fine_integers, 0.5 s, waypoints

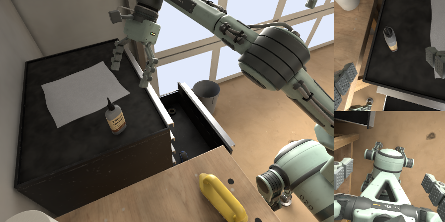R 405 47 1236, 0 0 -100, 0 -100 0, 116. L 482 646 1130, -23 52 -82, 92 39 -1, 116. Camera 9 709 1482, 64 -23 -74, -40 -91 -6
40535,4656,123598,-31403,4,-14,11599,48226,64600,113007,-14375,-21646,-4320,11596

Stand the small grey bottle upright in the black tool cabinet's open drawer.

40508,4614,123618,-31406,5,1,11600,48257,65765,112773,-14011,-21784,-4432,11600
